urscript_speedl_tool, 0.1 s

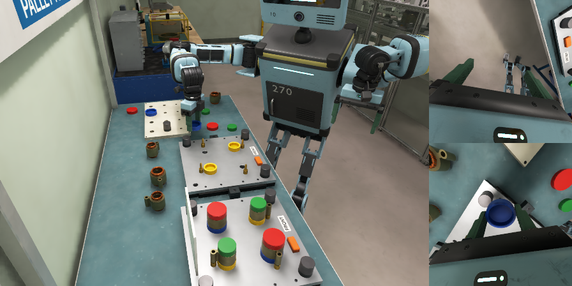R -88 590 1037, -1 100 1, 44 0 90, 59. L 446 462 811, 0 100 0, -83 0 55, 110. Base. Camera 1589, 0 55 84, 100 0 0

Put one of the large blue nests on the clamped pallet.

speedl(in_tool([-0.260, -0.078, 0.000, 0.00, 0.00, 0.00]), a=5) # right
rq_move(141) # right
speedl(in_tool([0.000, 0.000, 0.000, 0.00, 0.00, 0.00]), a=5) # left
rq_move(0) # left
set_base([0.000, 0.000, 0.00])
